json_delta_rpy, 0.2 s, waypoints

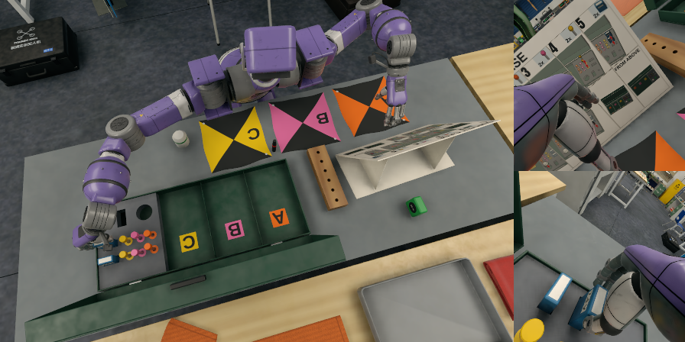R 452 -688 102, 1 0 -100, -9 -100 0, 45, tips 15 16 124, 23 76 125, 6 76 125, -10 42 56. L 338 378 151, 0 0 -100, -98 17 0, 96, tips 15 12 123, 21 -106 124, 4 -106 125, -13 -107 122. Base. Camera 749 -231 1022, -36 11 -93, 33 94 -2

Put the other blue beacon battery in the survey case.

{"right": {"position": {"x": 1.2, "y": 0.7, "z": -4.0}, "grip": 0.31, "thumb": {"thumb_x": 1.1, "thumb_y": 21.1, "thumb_z": -4.1}, "index": {"index_x": -1.0, "index_y": -11.0, "index_z": -1.9}, "middle": {"middle_x": -0.3, "middle_y": -11.0, "middle_z": -3.0}, "ring": {"ring_x": 0.1, "ring_y": -0.8, "ring_z": 0.5}}, "left": {"position": {"x": -0.1, "y": 0.1, "z": 0.0}}}
